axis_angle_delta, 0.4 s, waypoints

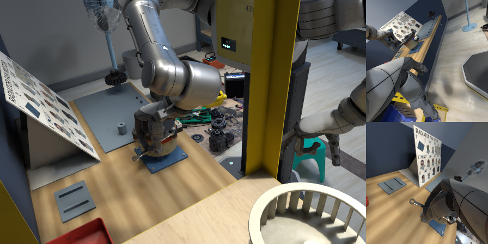R 608 102 105, 18 -7 -98, 4 -100 7, 0, tips 18 42 123, 20 60 124, 7 49 68, -11 47 61. L 330 369 52, 0 -1 -100, -47 88 0, 104, tips 9 10 133, 26 -112 134, 7 -112 135, -11 -43 71. Base. Camera 901 583 553, -53 -63 -56, -72 69 -8

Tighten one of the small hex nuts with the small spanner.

right position: -0.2 1.1 0.0; rotation: 0.03 -0.02 1.00 6.1; thumb: 0.1 1.0 -0.4; index: 0.1 -0.9 -0.4; middle: 0.0 0.0 0.0; ring: 0.0 -0.1 0.1
left position: 0.0 0.0 0.0; gripper: 10.3; thumb: 0.0 0.0 0.1; index: 0.0 0.0 0.0; middle: 0.0 -0.1 0.0; ring: 0.0 0.0 0.0
base: 0.0 0.0 0.0
